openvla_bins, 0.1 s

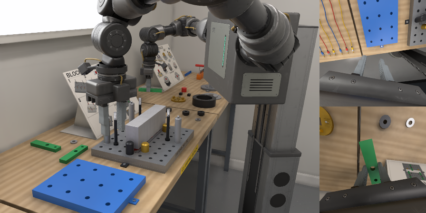R -60 -97 1577, -3 95 32, -5 32 -95, 30. L -112 51 697, -3 95 32, 71 -20 68, 36. Base. Camera 514, 3 -95 -32

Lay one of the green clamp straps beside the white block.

124 129 107 129 102 120 39 128 128 128 128 128 128 83 128 128 128
